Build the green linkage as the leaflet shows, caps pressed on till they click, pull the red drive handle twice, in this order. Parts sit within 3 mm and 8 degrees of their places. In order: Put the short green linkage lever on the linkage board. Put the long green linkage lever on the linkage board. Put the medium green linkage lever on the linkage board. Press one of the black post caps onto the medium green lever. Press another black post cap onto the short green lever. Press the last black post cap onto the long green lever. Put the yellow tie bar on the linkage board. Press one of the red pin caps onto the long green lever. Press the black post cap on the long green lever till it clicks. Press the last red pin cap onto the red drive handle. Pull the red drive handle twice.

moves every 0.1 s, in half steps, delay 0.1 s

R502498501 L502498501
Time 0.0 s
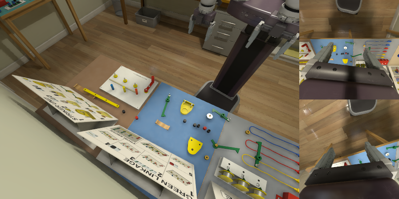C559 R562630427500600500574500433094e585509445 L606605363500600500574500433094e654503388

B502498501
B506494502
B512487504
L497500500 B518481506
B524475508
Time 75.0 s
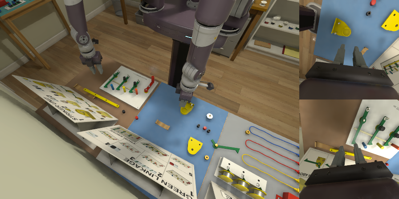C559 R422660388500600500600500500030e441537405 L538662337499600501472501404028e540534344

R564512423 L578520440498526499500
R564514423 L577526439498528499500
R561516423 L572530438498532499500
R558520424 L563534446498532499500
R556524424 L553538455498528499500
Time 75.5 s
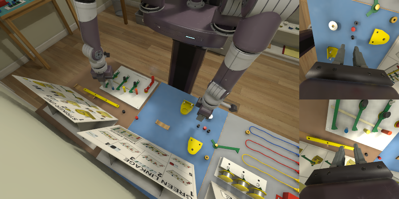C559 R439664367500600501600500500030e454541390 L558669322499600501446500416028e559541330

R554528423 L540538468498516499500
R553530424498500499497 L528536479
R548536433 L513528487
R539542444 L504518495
R528542461 L500508500
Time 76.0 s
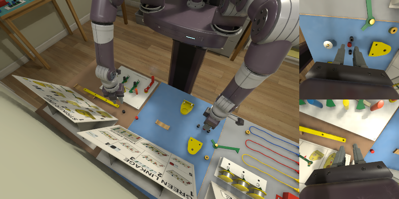C559 R455675345500600501600500500027e468556376 L567680316500600501438501421028e568553324

R519538474
R512528486
R504516495 L500498503
R503508500
hold
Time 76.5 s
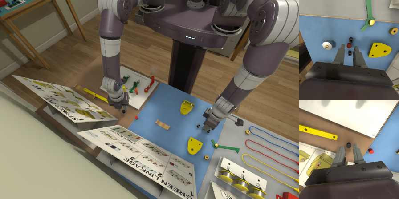C559 R458682341501600500600499500027e470564374 L567680315500600501438500421028e568553324

R499498502
hold
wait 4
R499498504 L498498506
hold
R497498503
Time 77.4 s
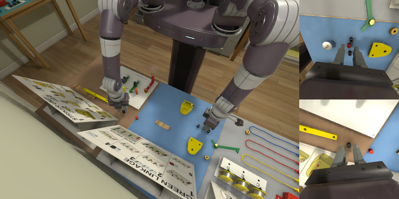C559 R458682341501600500600499500027e470564374 L566680316500600501438500421028e568553324

hold
hold
R500500503
R502504504
R500508503 L499498504
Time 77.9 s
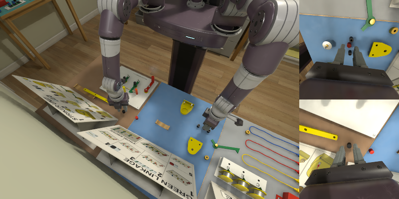C559 R457682341501600500600499500027e470564374 L566680316500600501438500421028e568553324

R502510501
R500516503499500502500
R500520503
R500518503
R500514503
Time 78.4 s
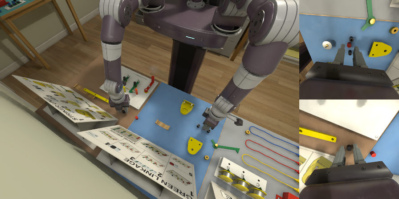C559 R458687341500600500600500500027e470568373 L566680316500600501438500421028e568553324

R502508501
R500504500
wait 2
R500498503
hold
R500498503500500500473
